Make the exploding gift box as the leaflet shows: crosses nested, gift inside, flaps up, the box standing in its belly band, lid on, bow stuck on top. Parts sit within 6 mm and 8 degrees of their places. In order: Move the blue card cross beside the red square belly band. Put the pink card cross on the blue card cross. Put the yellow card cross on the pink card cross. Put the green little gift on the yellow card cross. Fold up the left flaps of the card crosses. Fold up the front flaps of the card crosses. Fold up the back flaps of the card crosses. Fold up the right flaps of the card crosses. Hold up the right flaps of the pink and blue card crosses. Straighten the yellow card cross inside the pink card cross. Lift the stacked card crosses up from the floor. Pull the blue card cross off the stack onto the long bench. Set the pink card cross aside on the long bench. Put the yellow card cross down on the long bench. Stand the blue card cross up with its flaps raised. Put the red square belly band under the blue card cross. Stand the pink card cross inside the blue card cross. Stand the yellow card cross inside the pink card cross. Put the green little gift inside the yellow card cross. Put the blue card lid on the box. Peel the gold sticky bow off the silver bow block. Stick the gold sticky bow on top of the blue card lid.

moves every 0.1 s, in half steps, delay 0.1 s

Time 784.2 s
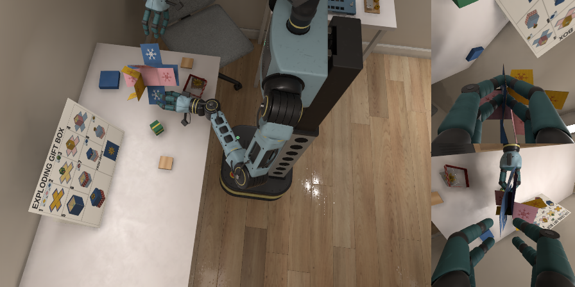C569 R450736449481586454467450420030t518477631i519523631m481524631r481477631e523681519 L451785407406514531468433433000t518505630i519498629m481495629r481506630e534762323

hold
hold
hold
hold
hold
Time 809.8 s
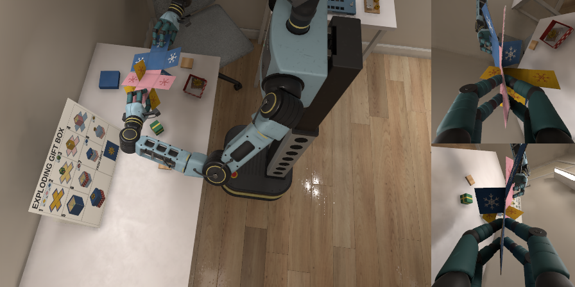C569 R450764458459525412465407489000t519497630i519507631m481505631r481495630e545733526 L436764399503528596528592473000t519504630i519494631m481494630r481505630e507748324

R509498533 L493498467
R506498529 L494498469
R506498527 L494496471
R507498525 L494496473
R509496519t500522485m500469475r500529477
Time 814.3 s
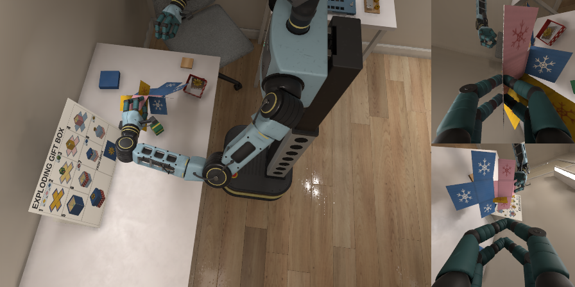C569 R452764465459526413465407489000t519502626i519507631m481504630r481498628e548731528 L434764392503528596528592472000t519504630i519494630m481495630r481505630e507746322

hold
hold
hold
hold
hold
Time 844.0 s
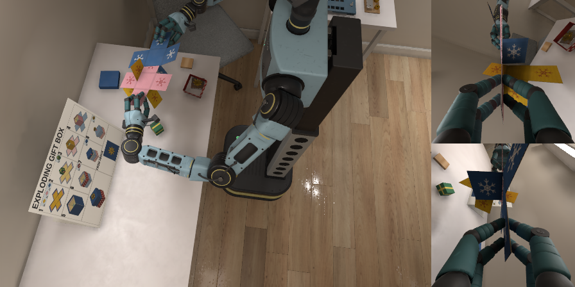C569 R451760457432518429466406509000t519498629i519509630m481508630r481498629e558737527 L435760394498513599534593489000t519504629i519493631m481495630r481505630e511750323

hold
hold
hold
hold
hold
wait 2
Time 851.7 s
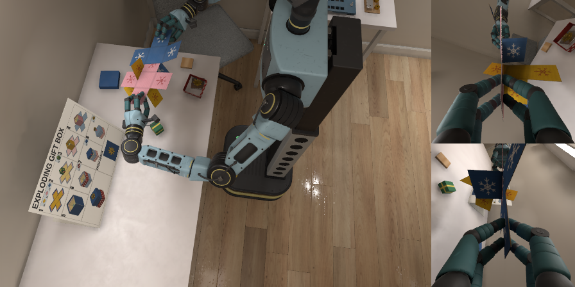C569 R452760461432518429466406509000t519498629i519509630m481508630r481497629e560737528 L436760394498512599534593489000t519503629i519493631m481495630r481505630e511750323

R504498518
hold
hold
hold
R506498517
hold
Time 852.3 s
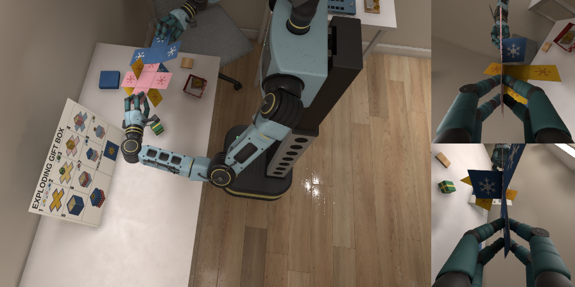C569 R452760462432518429466406509000t519498629i519509630m481508630r481497629e560737528 L436760394498512599534593489000t519503629i519493631m481495630r481505630e511750323

hold
hold
hold
R504498518
hold
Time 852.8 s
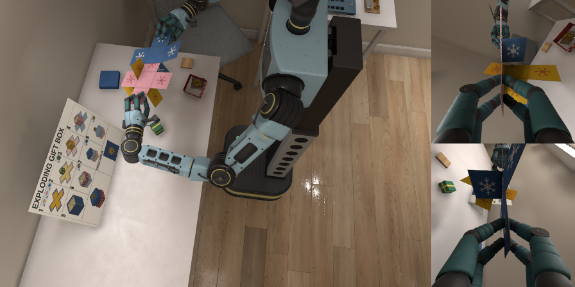C569 R452760462432518429466406509000t519498629i519509630m481508630r481498629e561736528 L436760394498512599534593489000t519503629i519493631m481495630r481505630e511750323

hold
hold
hold
R506498517
hold
hold
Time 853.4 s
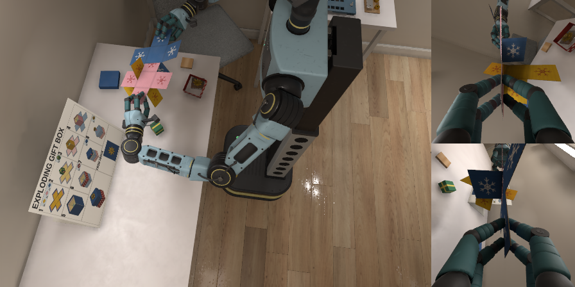C569 R452760462432518429466406509000t519498629i519509630m481508630r481497629e561736528 L436760394498512599534593489000t519503629i519493631m481495630r481505630e511750323

R504498518
hold
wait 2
R504498518
hold
hold
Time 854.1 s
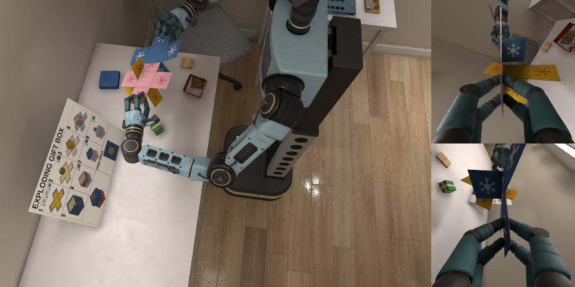C569 R453760463432518429466406509000t519498629i519509630m481508630r481497629e561736528 L436760394498512599534593489000t519503629i519493631m481495630r481505630e511750323

hold
R506498517
hold
hold
hold
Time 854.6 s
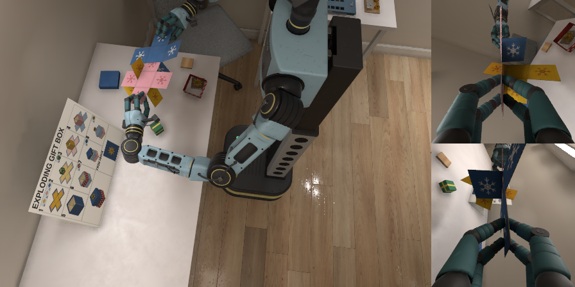C569 R453760463432518429466406509000t519498629i519509630m481508630r481497629e561736528 L436760394498512599534593489000t519503629i519493631m481495630r481505630e511750323

hold
hold
R504498518
hold
hold
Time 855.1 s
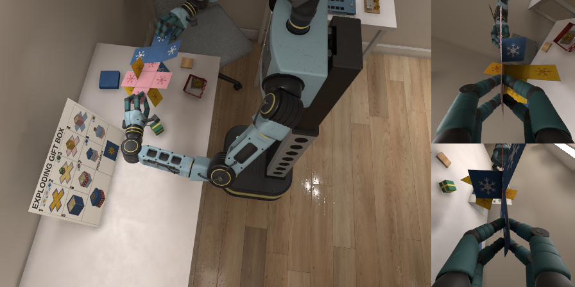C569 R453760463432518429466406509000t519498629i519509630m481508630r481497629e561736528 L436760394498512599534593489000t519503629i519493631m481495630r481505630e511750323

hold
hold
R506498517
hold
hold
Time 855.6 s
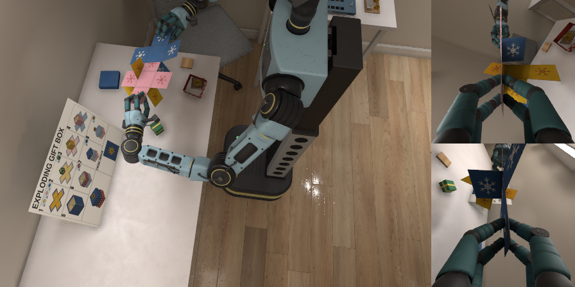C569 R453760463432518429466406509000t519498629i519509630m481508630r481497629e561736528 L436760394498513599534593489000t519503629i519493631m481495630r481505630e511750323

hold
hold
hold
hold
hold
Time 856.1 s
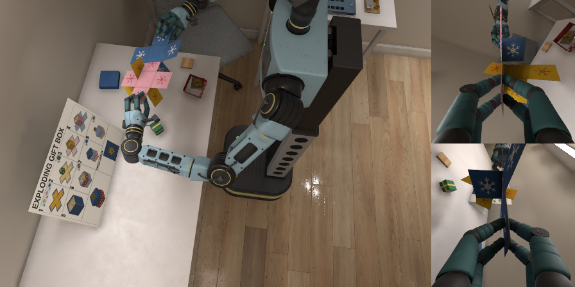C569 R453760464432518429466406509000t519498629i519509630m481508630r481497629e562736528 L436760394498513599534593489000t519503629i519493631m481495630r481505630e511750323

hold
hold
hold
hold
hold
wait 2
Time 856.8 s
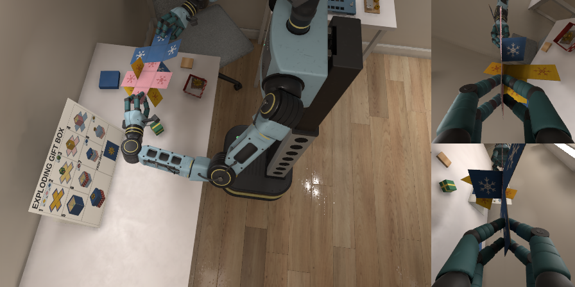C569 R453760464432518429466406509000t519498629i519509630m481508630r481497629e562736528 L436760394498513599534593489000t519503629i519493631m481495630r481505630e511750323

hold
hold
hold
hold
hold
R502498502
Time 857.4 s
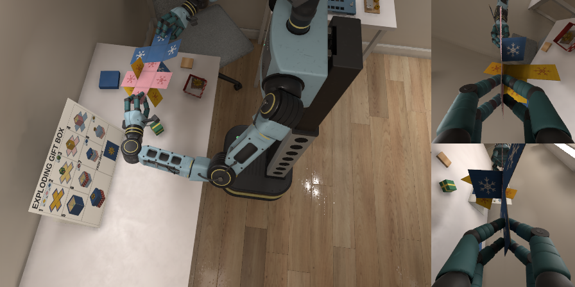C569 R453760464432518429466406509000t519498629i519509630m481508630r481497629e562736528 L435760394498513599534593489000t519503629i519493631m481495630r481505630e511750323

R503498504
R503498506
hold
hold
hold
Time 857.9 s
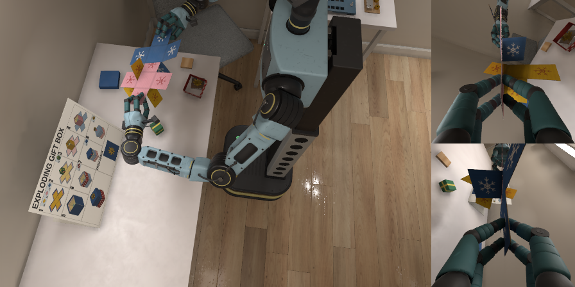C569 R453760463432518429466406509000t519499629i519509630m481508630r481498629e561736528 L435760393498513599534593489000t519503629i519493631m481495630r481505630e511750322

hold
R502498500
hold
hold
hold
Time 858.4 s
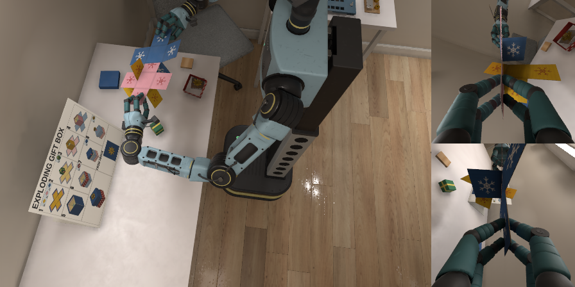C569 R452760463431518429466406509000t519499629i519509630m481508630r481498629e561736528 L435760393498513599534593489000t519503629i519493631m481495630r481505630e511750322

hold
hold
R502498500
hold
hold
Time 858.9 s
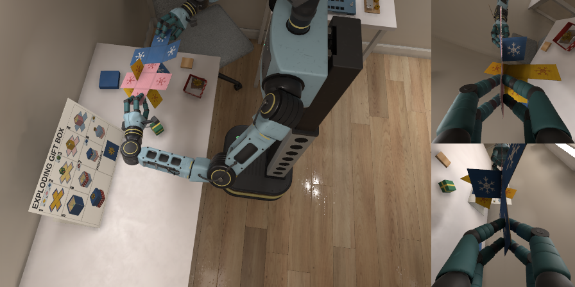C569 R452760463431518430466406509000t519499629i519509630m481508630r481498629e561736528 L435760393498513599534593489000t519503629i519493631m481495630r481505630e511750322

hold
hold
R502498500
hold
hold
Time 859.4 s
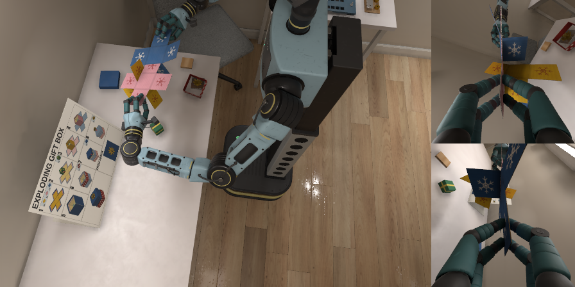C569 R452759462431518430466406509000t519499629i519509630m481508630r481498629e561736528 L435760392498513599534593489000t519503629i519493631m481495630r481505630e511750322

hold
Rt500520487i500468477m500469478r500529478
Rt500509496i500485493m500486493r500513493
Rt500499500i500501500m500501500r500499500
Rt500497500i500503500m500503500r500497500
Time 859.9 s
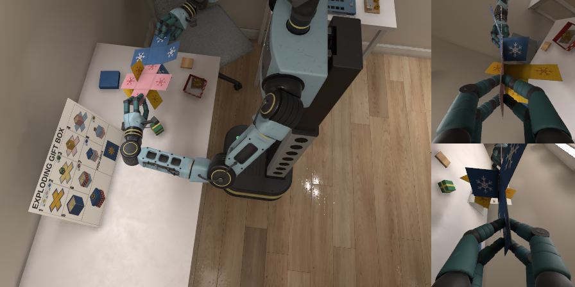C569 R452759462431518430466406509000t519498629i519509630m481508630r481497629e561736528 L435760392498513599534593489000t519503629i519493631m481495630r481505630e511750322

Rt500496500i500503500m500503500r500496500
hold
Ri500501500
Rt500496501i500499500m500499500r500497501
Rt500495501i500499500r500496501
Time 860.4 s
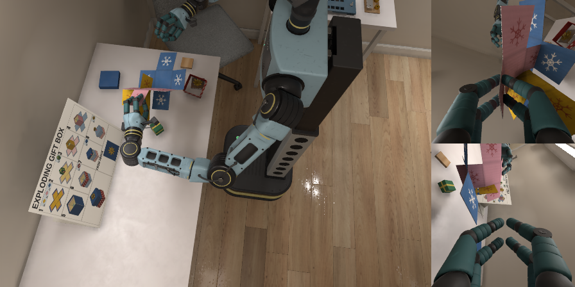C569 R452759463431518430466406509003t519494629i519513631m481512630r481493629e561736528 L435760392498513599534594489000t519503629i519493631m481495630r481505630e511750322

Rt500495501m500500501r500496501
Rr500496501
hold
Rt499499500i500501500m500501500
hold
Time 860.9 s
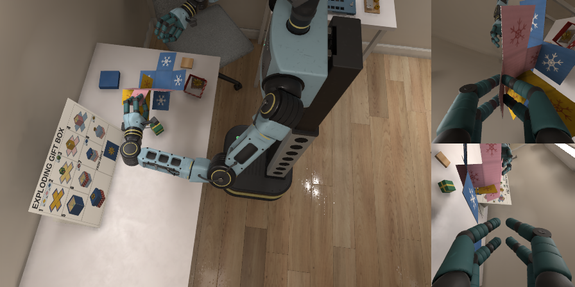C569 R452759463431518429466406509007t519488631i519512631m481512631r481488631e561736528 L435760392498513599534594489000t519503629i519493631m481495630r481505630e511750322

hold
hold
hold
R504500497
hold
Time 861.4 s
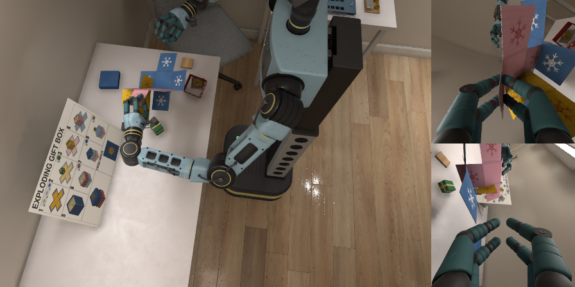C569 R452759463431518429466406509009t518488631i519513631m481513631r481488631e561736528 L435760392498513599534594489000t519503629i519493631m481495630r481505630e511750322

Lt499479487
hold
hold
hold
hold
R502498500
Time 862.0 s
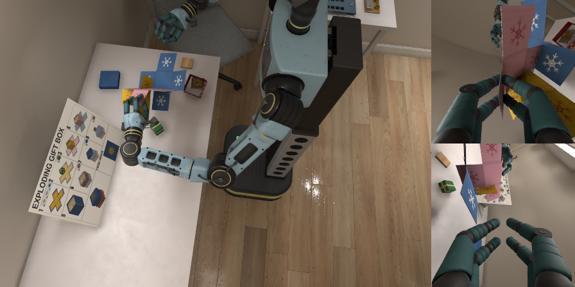C569 R452760462431518429466406509009t518488631i519513631m481513631r481488631e561736528 L435760392498513599534594489000t519503629i519493631m481495630r481505630e511750322

hold
R499498492
R498498484
R497498478
R497500476
R498498482
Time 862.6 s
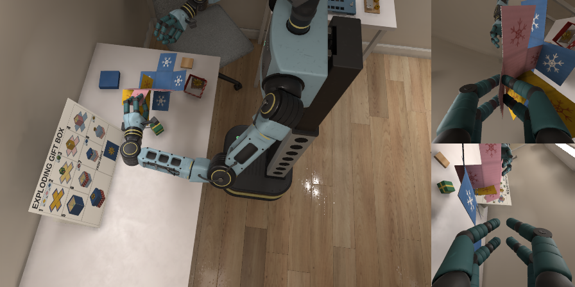C569 R452759460431518429466406509009t518488631i519513631m481513631r481488631e560737528 L435760392498513599534594489000t519503629i519493631m481495630r481505630e511750322

hold
hold
hold
hold
hold
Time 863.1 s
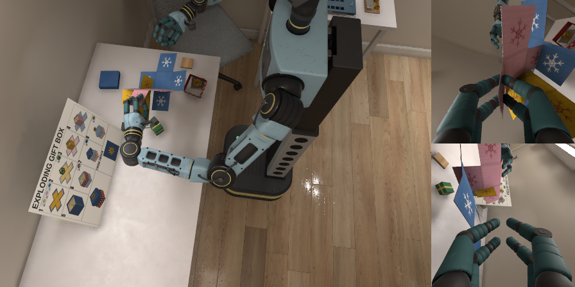C569 R451759458431518430466406509009t518488631i519513631m481513631r481488631e558737527 L435760392498513599534594489000t519503629i519493631m481495630r481505630e511750322

hold
Rt500504500i500496500m500495500r500504500
hold
Rt500504500i500496500m500495500r500504500
Rt500504500i500495500m500495500r500504500
Rt500504500m500496500r500504500
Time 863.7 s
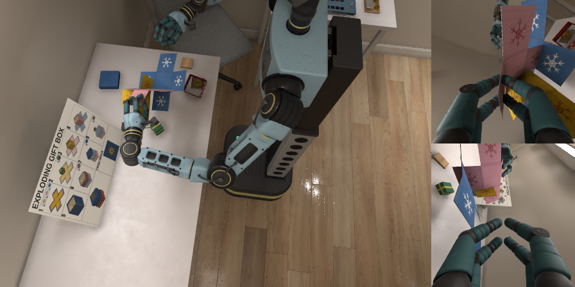C569 R451759458431518429466406509002t518491631i519510631m481508631r481491631e558737527 L435760392498513599534594489000t519503629i519493631m481495630r481505630e511750322

Rt500502500m500498500r500502500
Rt500507497i500489495m500488495r500511495
Rt500516491i500475485m500474484r500525485
Rt500524484i500464473m500464472r500536473
Rt500526482i500463469m500462468r500538469
hold
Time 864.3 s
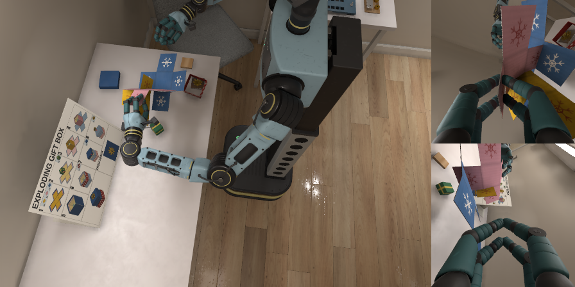C569 R451759458431518429466406509000t518496629i519505630m481504631r481495630e558737527 L435760392498513599534594489000t519503629i519493631m481495630r481505630e511750322

Rt501524484m500463469
Ri500463470
hold
Rt500524484
hold
Lt500479487i499536472m499534473r499467474
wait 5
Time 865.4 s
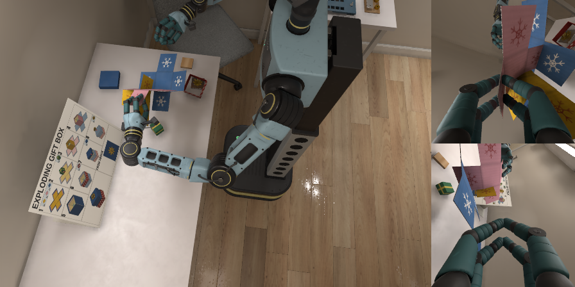C569 R451759458431518429466406509000t518496629i519505630m481504631r481495630e558737527 L435760392498513599534594489000t519503629i519493631m481495630r481505630e511750322

hold
hold
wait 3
R514506498502496498500r500537470
R524514495504494497500t500516490i500472480m500472479r500528480
R539524493506488497500t500496499i500496495m500497495r500504495
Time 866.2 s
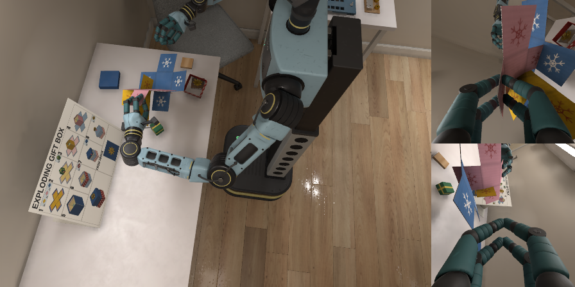C569 R452760458432518429466406509000t518496629i519505630m481504631r481495630e559737527 L435760392498513599534594489000t519503629i519493631m481495630r481505630e511750322

R549530491508484497500t500481501i500517500m500518500r500483500
R557534490508480497500t500480502i500521501m500521501r500479501
R559536488509480495500t500484502
R550534483508482497500r500490501
R533532475508484497500
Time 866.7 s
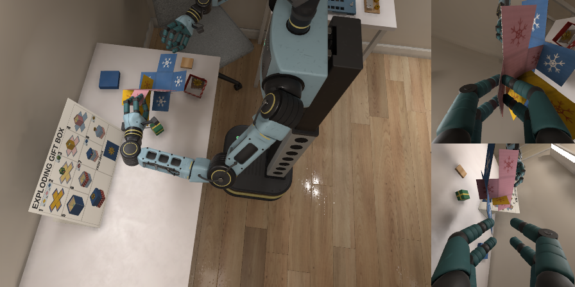C569 R461766456440524424463407500029t518477631i519522631m481522631r481478631e563736528 L435760392498513599534594489000t519503629i519493631m481495630r481505630e511750322

R507528463
R483524452e457522484
R468524444
R462522443 Lt500480487i499536472m499534473r499467475
R464518446
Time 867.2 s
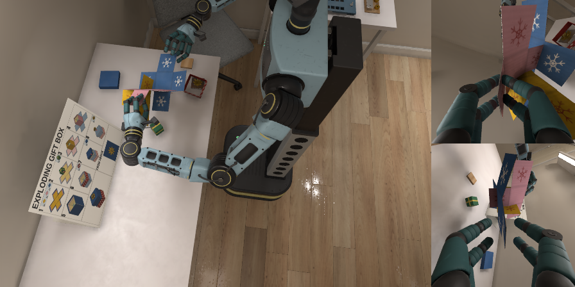C569 R462772449446527420462408495035t518474631i519526631m481526631r481475631e559740526 L435760392498513599534594489000t519503629i519493631m481495630r481505630e511750322

R469514454
R479508465
R486506474
hold
hold
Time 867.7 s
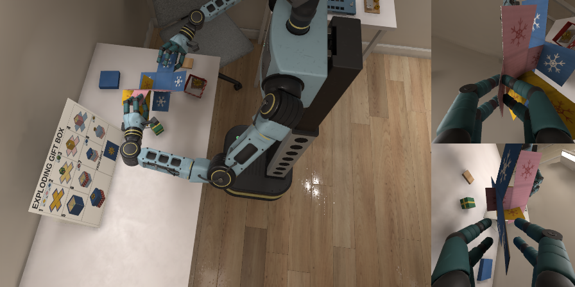C569 R456775440446527420462408495035t518474631i519526631m481526631r481475631e551744521 L435760392498513599534594489000t519503629i519493631m481495630r481505630e511750322

R500498498
hold
Li499535472m499534473r499467475
Li499536472m499534473r499467475
Li499536472m499534473r499467475
Rt500503500i500498500m500497500r500502500 Li499536472m499534473r499467475
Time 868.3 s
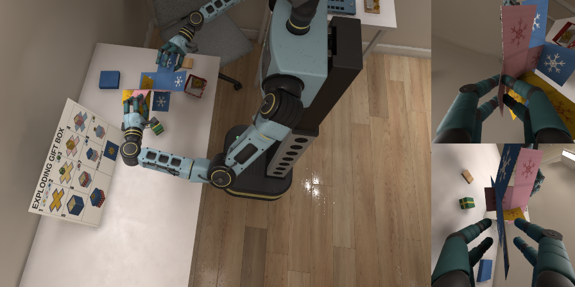C569 R455775439446527420462408495035t518474631i519526631m481526631r481475631e550744520 L435760392498513599534594489000t519503629i519493631m481495630r481505630e511750322

Rt500505500i500496500m500495500r500505500 Li499536472m499534473r499467475
Rt500505500m500495500 Li499536472m499534473r499467475
Rt500505500i500496500m500495500r500505500 Li499536472m499534473r499467475
Rt500505500i500496500m500495500r500505500 Li499536472m499534473r499467475
Rt500505500i500496500m500495500r500505500 Li499536472m499534473r499467475
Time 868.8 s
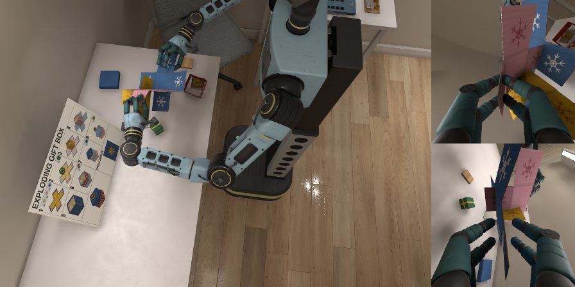C569 R455775439446527420462408495025t518480631i519522631m481520631r481480631e550744520 L435760392498513599534594489000t519503629i519493631m481495630r481505630e511750322

Rt500505500i500496500m500495500r500505500 Li499536472m499534473r499467475
Rt500505500i500496500m500495500r500505500 Li499536472m499534473r499467475
Rt500505500i500496500m500495500r500505500 Li499536472m499534473r499467475
Rt500505500i500496500m500495500r500505500 Li499536472m499534473r499467475
Rt500505500i500496500m500495500r500505500 Li499536472m499534473r499467475
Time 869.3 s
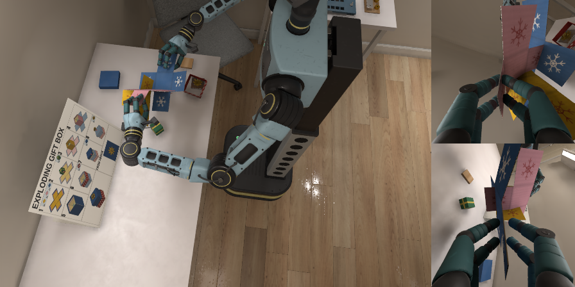C569 R455775439446527420462408495011t518488631i519516631m481513631r481487631e550744520 L435760392498513599534594489000t519503629i519493631m481495630r481505630e511750322

Rt500505500i500496500m500495500r500505500 Li499536472m499534473r499467475
Rt500505500i500496500m500495500r500505500 Li499536472m499534473r499467475
Ri500496501m500495500r500505500 Li499536472m499534473r499467475
Rt500501500i500496501r500504500 Li499536472m499534473r499467475
Ri500496501m500500499r500500499 Li499536472m499534473r499467475
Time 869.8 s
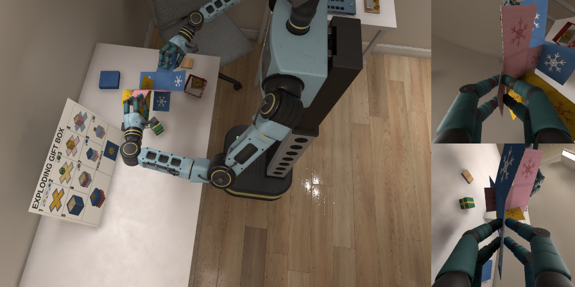C569 R455775439446527420462408495000t518494632i519510631m481508632r481493631e550744520 L435760392498513599534594489000t519503629i519493631m481495630r481505630e511750322

Ri500494499m500500499r500500499 Li499536472m499534473r499467475
Rt500510495i500488494m500485493r500514493 Li499536472m499534473r499467475
Rt500521488i500473483m500469481r500530482 Li499536472m499534473r499467475
Rt500529479i500463469m500459467r500540468 Li499536472m499534473r499467475
Rt500529480i500462468m500459466r500540467 Li499536472m499534473r499467475
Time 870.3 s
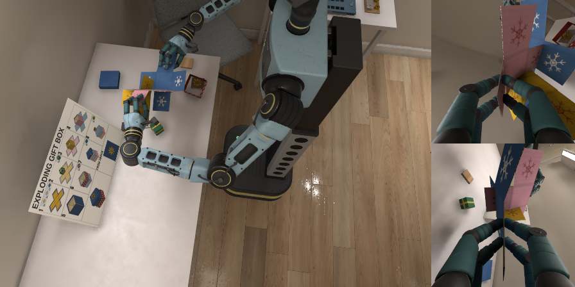C569 R455775439446527420462408495000t518496631i519507631m481506631r481495630e550744520 L435760392498513599534593489000t519503629i519493631m481495630r481505630e511750322

Rr500539467 Li499536472m499534473r499467475
Li499536472m499534473r499467475
R502500502 L502500500i499536472m499534473r499467475
R501500508498500500500 L502506500i499536472m499534473r499467475
R498500518496502501500 L502516500i499536472m499534473r499467475
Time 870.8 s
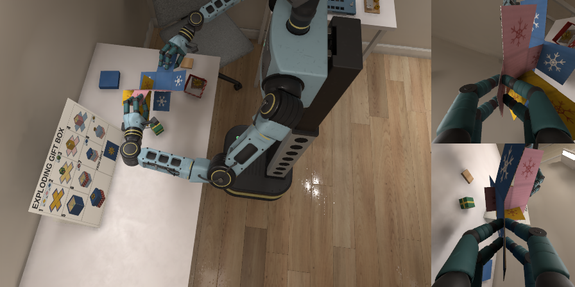C569 R455775439446527420462408495000t518496630i519506631m481506631r481495630e550744520 L435760392498513599534593489000t519503629i519493631m481495630r481505630e511750322

R496500529492502501500 L502526502i499536472m499534473r499467475
R495500535490504501500 L502534502i499536472m499534473r499467475
R493502539490504503500 L502538502i499536472m499534473r499467475
R491502540490504503500 L502540500i499536472m499534473r499467475
R490502542490504503500 L504540499i499536472m499534473r499467475
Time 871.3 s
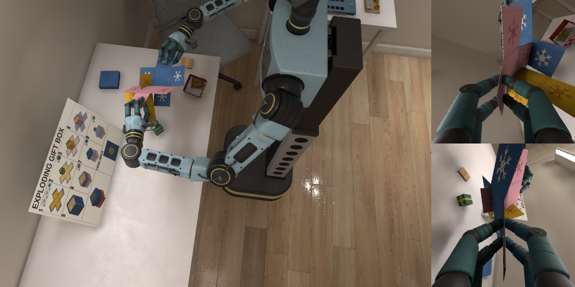C569 R454776445444522420463407500000t518496630i519506631m481506631r481495630e553747519 L435766392498513599534593489000t519503629i519493631m481495630r481505630e511751324

R489500540490504503500 L504538501i499536472m499534473r499467475
R491500538490504503500 L504534499i499536472m499534473r499467475
R494500531492504503500 L504528499i499536472m499534473r499467475
R497500523494504501500 L504520499t501480488i499536472m499534473r499467475
R498500514 L502514498i499536472m499534473r498467475
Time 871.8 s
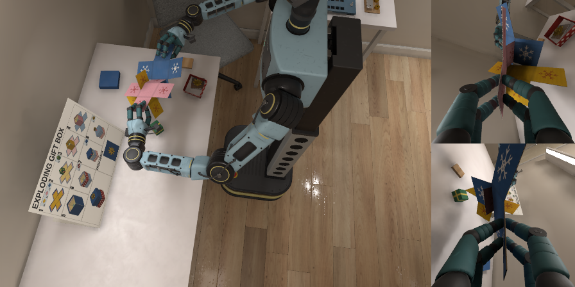C569 R452776453442516420465407507000t518496630i519506631m481505631r481495630e556750517 L435774392498513599534594489000t519503629i519493631m481495630r481505630e510752327

R499500508498502500500 L502506498i499536472m499534473r498467475
Li499536472m499534473r498467475
Li499536472m499534473r499467475
Li499536472m499534473r499467475
Li499536472m499534473r499467475
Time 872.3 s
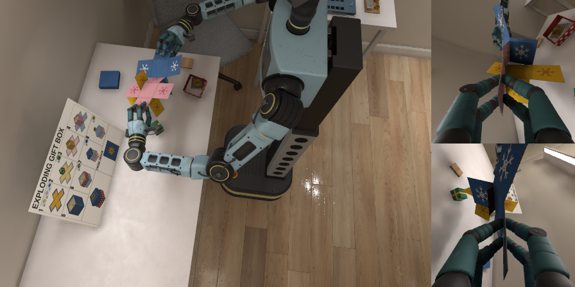C569 R451776454442515420465407509000t518496630i519506631m481505631r481495630e556751516 L435775392498513599533594489000t520503629i519493631m481495630r481505630e510752327

R502498500 Li499536472m499534473r499467475
Li499536472m499534473r499467475
Li499536472m499534473r499467475
R505498505 Li499536472m499534473r499467475
R506498511t500527481i500462467m500460465 Li499536472m499534473r499467475
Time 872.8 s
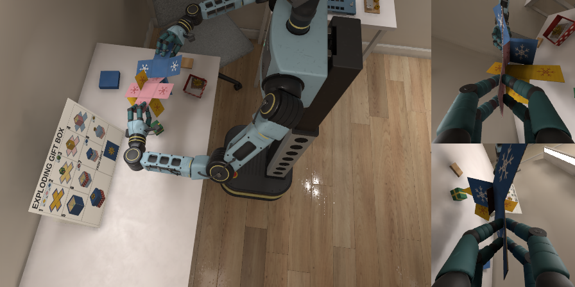C569 R451776454441515420465407509000t518496630i519506631m481505631r481495630e556751516 L435775392498513599534594489000t520503629i519493631m481495630r481505630e510752327

R506498515 Li499536472m499534473r499467475
R506500513 Lt499480487i499536472m499534472r499467475
R506500513 Li499535472m499534472r499468475
R506500511 Li499535472m499534472r499468475
R506498513 Li499535472m499534472r499468475
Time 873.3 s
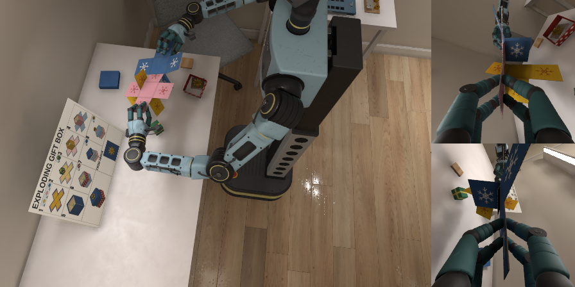C569 R452776456441515420465407509000t518496630i519506631m481505631r481495630e557750517 L435775392498513599533594489000t519503629i519493631m481495630r481505630e510752327

R506498513 Li499535472m499534472r499468475
R506498515 Li499535472m499534472r499468475
R506498515 Li499535472m499534472r499468475
R506498515 Li499535472m499534472r499468475
R506498515 Li499535472m499534472r499467475
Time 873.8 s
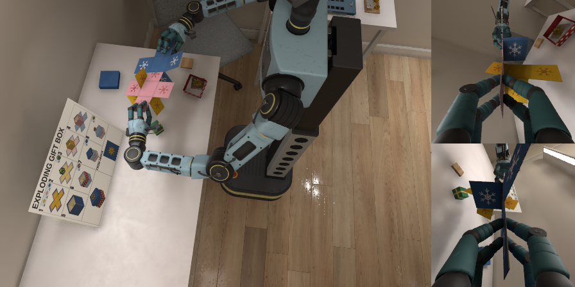C569 R452776457442515420465407509000t518496630i519506631m481505631r481495630e558750517 L435775393498512599533594489000t519503629i519493631m481495630r481505630e510752328

R506498515 Li499535472m499534472r499467475
R506500517 Li499535472m499534472r499467475
R506500517 Li499535472m499534472r499467475
Lt499479486i500535473m500533474r500467474
R506498517
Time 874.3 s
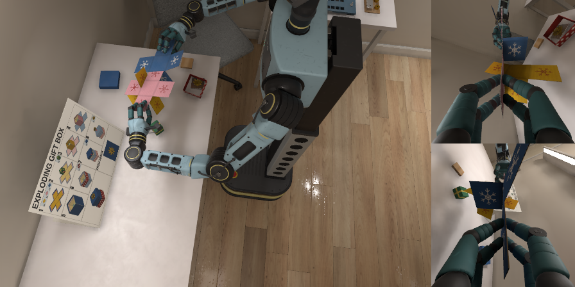C569 R452776458441515420465407509000t519496630i519506631m481505631r481495630e558750517 L435775394498512599533594489000t519503629i519493631m481495630r481505630e510752328

R506498517
R506498517
hold
R506500517
R506500517
R507500519
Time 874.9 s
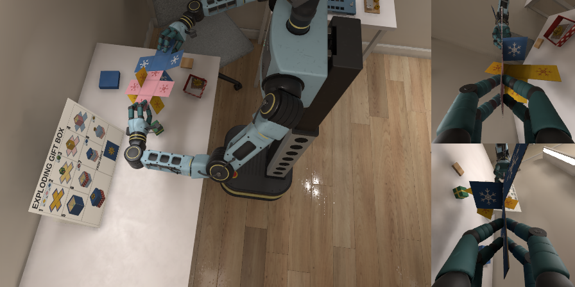C569 R453776459441515420465407509000t519496630i519506631m481505631r481495630e558750517 L435775394498512599533594489000t519503629i519493631m481495630r481505630e510753328

hold
hold
R506498517
hold
R507498519
